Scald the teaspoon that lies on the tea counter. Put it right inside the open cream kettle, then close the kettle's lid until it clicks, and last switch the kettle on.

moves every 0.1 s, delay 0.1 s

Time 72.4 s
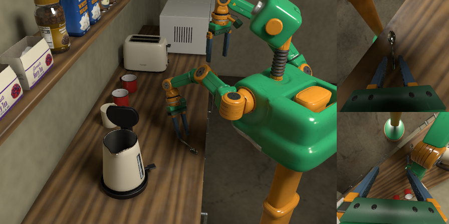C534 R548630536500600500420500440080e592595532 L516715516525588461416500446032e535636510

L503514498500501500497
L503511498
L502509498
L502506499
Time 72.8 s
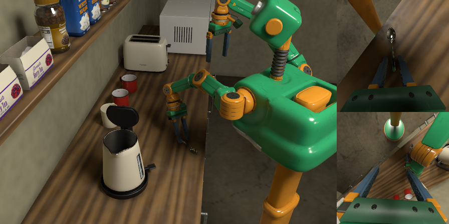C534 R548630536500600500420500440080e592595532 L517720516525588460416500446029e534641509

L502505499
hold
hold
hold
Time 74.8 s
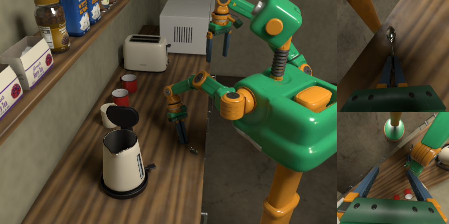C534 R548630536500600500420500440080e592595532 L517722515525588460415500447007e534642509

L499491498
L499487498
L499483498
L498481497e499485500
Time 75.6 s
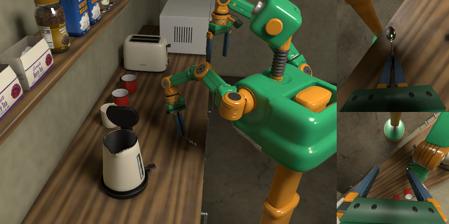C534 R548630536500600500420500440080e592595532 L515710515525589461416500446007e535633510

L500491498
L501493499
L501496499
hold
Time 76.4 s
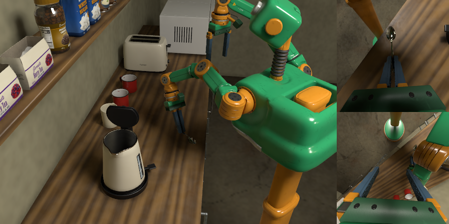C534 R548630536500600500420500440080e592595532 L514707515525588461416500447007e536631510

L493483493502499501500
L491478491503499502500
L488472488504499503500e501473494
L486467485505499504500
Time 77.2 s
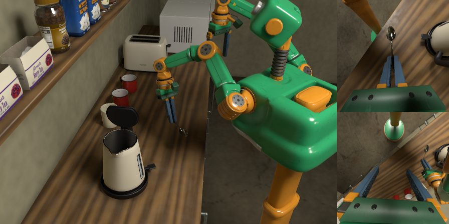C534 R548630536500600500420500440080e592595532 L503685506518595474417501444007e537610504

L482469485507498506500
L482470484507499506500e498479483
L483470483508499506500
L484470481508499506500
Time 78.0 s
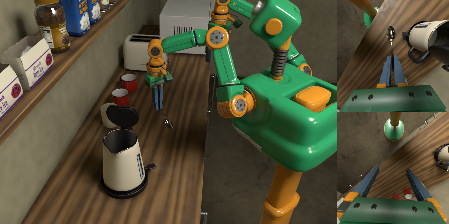C534 R547630536500600500420500440080e592595532 L490658490501600501419501441007e539591488

L494470466511499509500e510486477
L494473465511499509500e506492484
L491477467510499509500e500495487
L488481470510499509500e494496486
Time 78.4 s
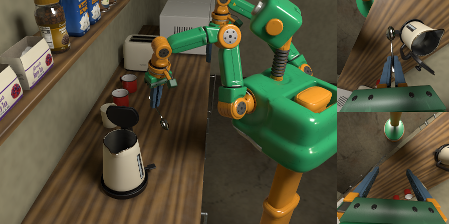C534 R548630536500600500420500440080e592595532 L487646475487597519420501440007e544584477

L483487473509499508500e487498486
L479492476508499508500e480500486
L472496477508499507500e472504485
L466498478508500507500e466507483
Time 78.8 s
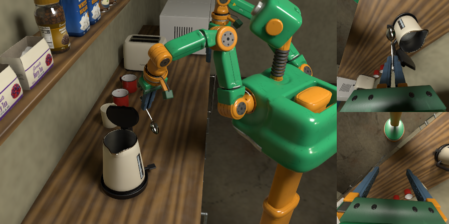C534 R548630536500600500420500440080e592595532 L479641465477591533420502440007e539583470

L462499480507500507500e463512483
L461499482506499507500e465515484
L467500488505499506500e471515488
L474502495504499506500
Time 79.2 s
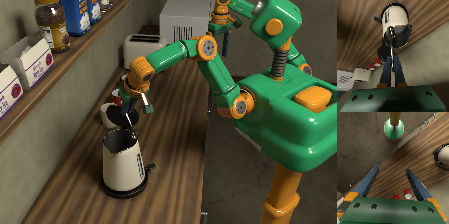C534 R547630536500600500420500440080e592595533 L463641457470586543420502440007e524587462

L479506502503499504500e483512497
L483510507502499503500
L487511508
L491509507
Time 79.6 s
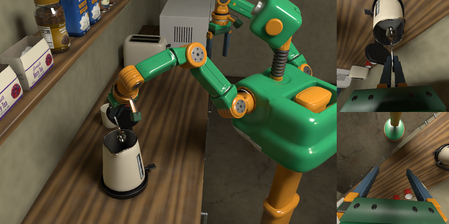C534 R548630536500600500420500440080e592595533 L454645458466582546420501440007e517592460

L496505504500500501500
hold
hold
hold
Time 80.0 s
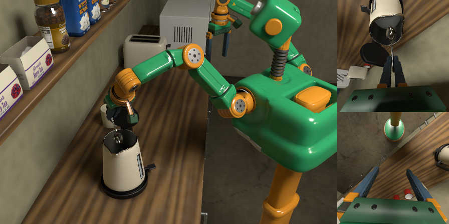C534 R547630536500600500420500440080e592595533 L452647459466582546420500439007e515594461

hold
hold
L501500501
hold
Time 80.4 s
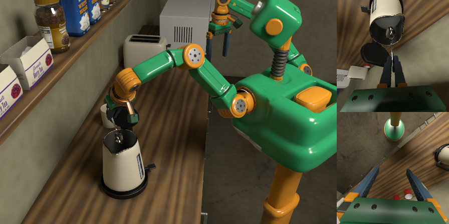C534 R547630536500600500420500440080e592595533 L452647459466582546420500440007e515594461

hold
hold
L503503501
L502507501
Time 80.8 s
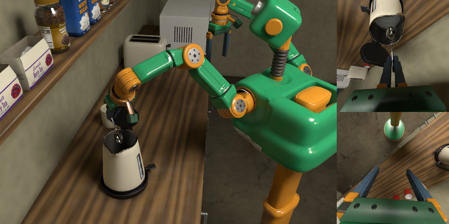C534 R547630536500600500420500440080e592595533 L452647459466582546420500440007e515594461

L502512501
L502516501
L502520501
L503523501
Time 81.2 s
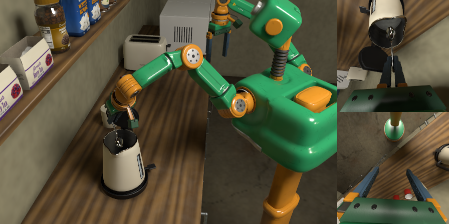C534 R547630536500600500420500440080e592595533 L452653460466582546420500440007e514594462

L503524500
L504525500499500499500
L505525500498500499500
L506525500498500499500
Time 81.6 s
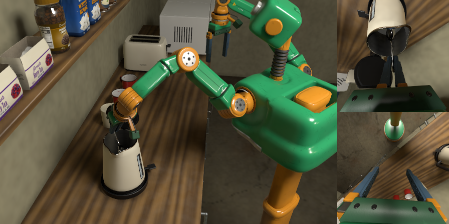C534 R547630536500600500420500440080e592595533 L452663460466582546420501440007e512597462

L506525500498500499500
L506525499498500498500
L505525500497500498500
L503525500497500498500
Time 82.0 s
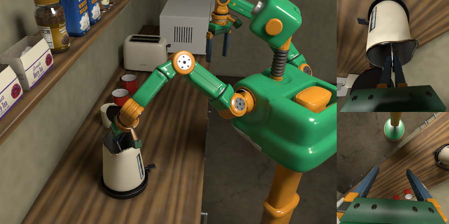C534 R547630536500600500420500440080e592595533 L454674461468584543420501440007e509600463

L502524500497500498500
L502521500497500498500e493509499
L503518501
L503514501498500499500
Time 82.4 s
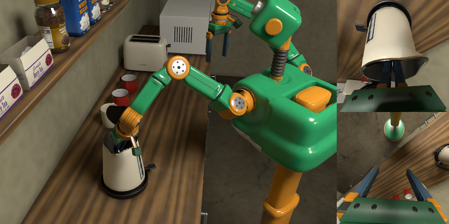C534 R547630536500600500420500440080e592595533 L454685461471587540420501440007e506604463

L502511500
L501507500498500499500
L501504501
hold
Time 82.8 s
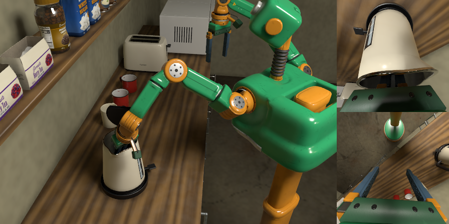C534 R547630536500600500420500440080e592595533 L454689461472588538420500440007e504606464

L502499500
hold
hold
hold
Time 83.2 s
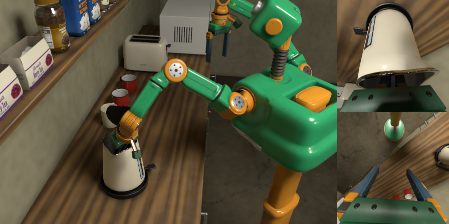C534 R547630536500600500420500440080e592595533 L454689461472588538420500440007e504607464

L502499500500500500518
hold
hold
hold
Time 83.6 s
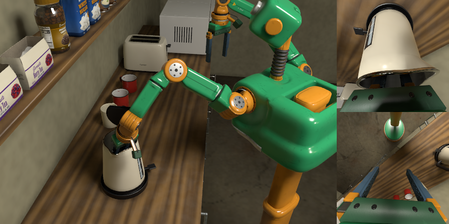C534 R547630536500600500420500440080e592595533 L454689461472588538420500440025e504607464

hold
hold
L501497499
L501492499501500501500
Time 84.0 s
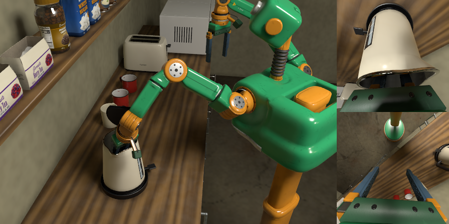C534 R547630536500600500420500440080e592595533 L454689461472588538420500440025e504607464

L502486499
L502482499502500501500
L502476498
L503471497501500501500
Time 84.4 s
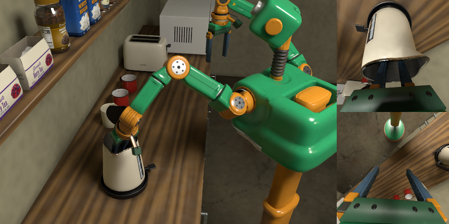C534 R547630536500600500420500440080e592595533 L454683461471587539420501440025e506604464

L504468497501499501500
L505467497
L506467496500498500500
L507467496500495500500
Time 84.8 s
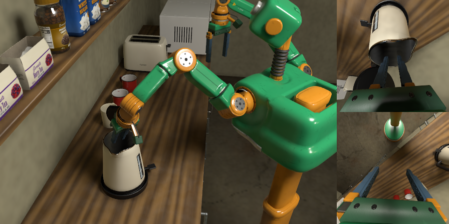C534 R548630536500600500420500440080e592595533 L455669459470587540421500439025e510599465

L508467496499493499500
L510468496499492499500
L511470497499491498503
L513473498499490498500
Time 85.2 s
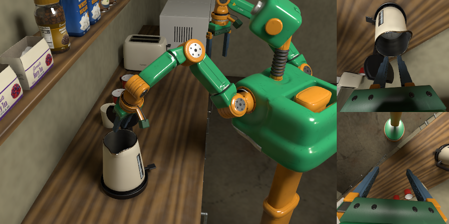C534 R547630536500600500420500440080e592595533 L458656458466587535428500431026e516594468

L513477498499490498494
L512481499499490498500
L509485499499491498500
L507489500499494498500
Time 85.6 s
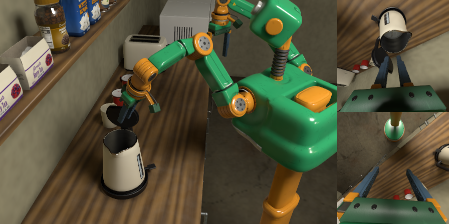C534 R548630536500600500420500440080e592595533 L463646457464589528439500421022e522591474

L505494500499496499500
L504498500e503499500
L503499500500500500503
hold
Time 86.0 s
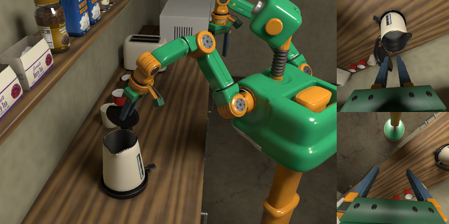C534 R547630536500600500420500440080e592595533 L464644457464590525443500418023e525590476

L502499499500500500496
hold
hold
L503498502500498499497
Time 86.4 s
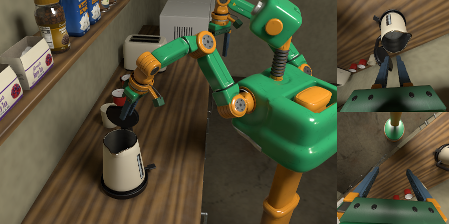C534 R547630536500600500420500440080e592595533 L464644457464590525443500418021e525590475

L506497503499496499492
L509494505499494498500
L511492507499492498496
L513491508498490497500
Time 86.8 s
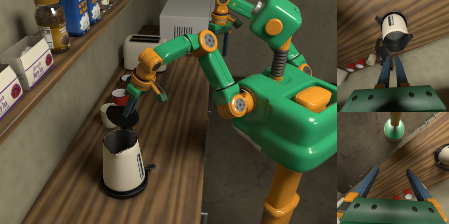C534 R547630536500600500420500440080e592595533 L466642459464591522449501414008e526590478

L514492510498488496500
L515495511499487496500
L514498512499487496493
L513500515499487495500
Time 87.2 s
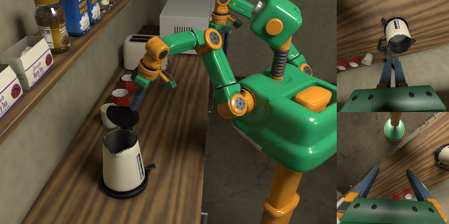C534 R548630536500600500420500440080e592595533 L471640463465593513465500406000e531592486

L511501519499487495500
L508502522499487495500
L505503522500488496500
L499505518501488496500
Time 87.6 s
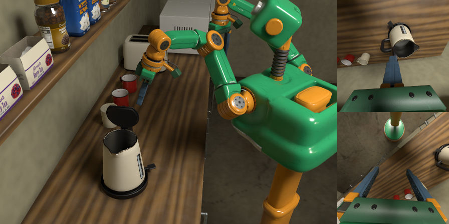C534 R548630536500600500420500440080e592595532 L475640471470595504484499401000e534597494

L495507513501489497500
L491511507500491497500
L490514504501493498500
L491513502501494499500
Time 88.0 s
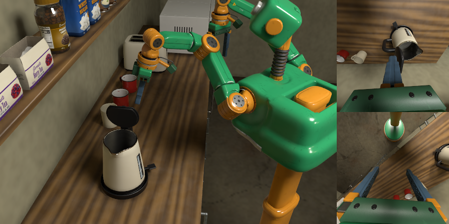C534 R548630536500600500420500440080e592595532 L472644476474597500499500400000e532602497

L494510501501496500500
L498505500500498500500
hold
hold
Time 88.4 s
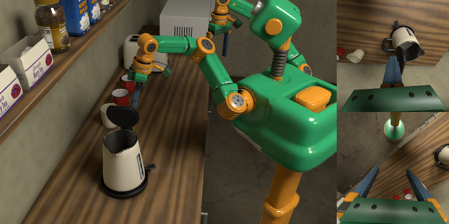C534 R547630536500600500420500440080e592595533 L469648477476597499504500400000e529604497

hold
hold
hold
L499502496
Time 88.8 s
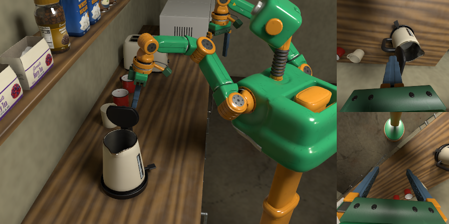C534 R548630536500600500420500440080e592595533 L469648477475597499504500400000e529604497

L497504491
L498503488e495497494
L500501487
L500501485
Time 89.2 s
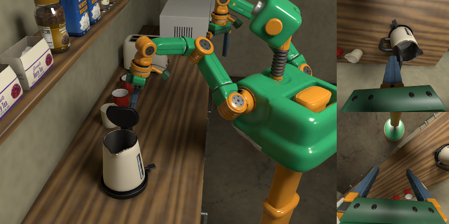C534 R547630536500600500420500440080e592595532 L467649473476597500504501400000e527604495

L499502482
L499505481
L499507481
L499508482
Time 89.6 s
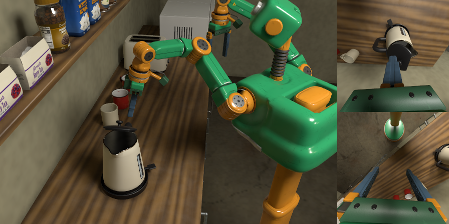C534 R548630536500600500420500440080e592595532 L466651466476597500504501400000e524602493

L499509483
L500511485
L500513486
L500514488
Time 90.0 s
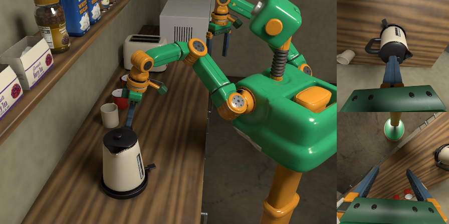C534 R547630536500600500420500440080e592595532 L465655459476597500504501400000e521603490

L501514489
L501514491
L501515493
L501514495
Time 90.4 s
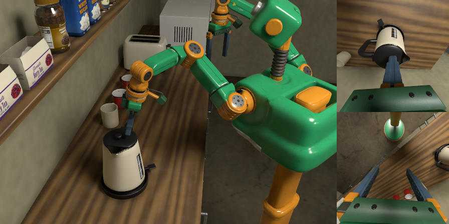C534 R547630536500600500420500440080e592595532 L465662455475597500504501400000e518604489

L501512496
L501510497
L502508498
hold
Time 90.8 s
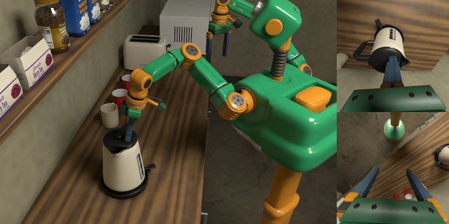C534 R547630536500600500420500440080e592595533 L464667453475597500504501400000e516606489

hold
hold
L501502500
L501504500
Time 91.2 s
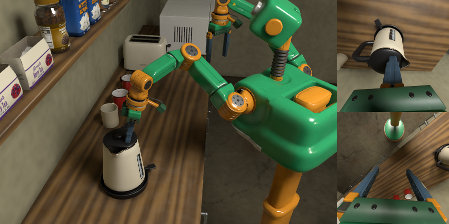C534 R547630536500600500420500440080e592595532 L465667453475597499504500400000e516606489

L501506500
L501507500
L501508500
hold
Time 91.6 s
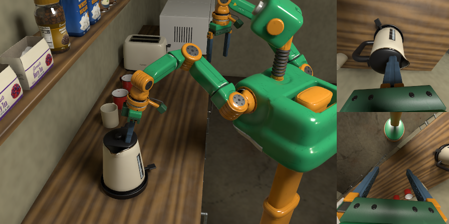C534 R548630536500600500420500440080e592595532 L465668453474597499504500400000e516607489

hold
L501505500
L501502500
L502498500
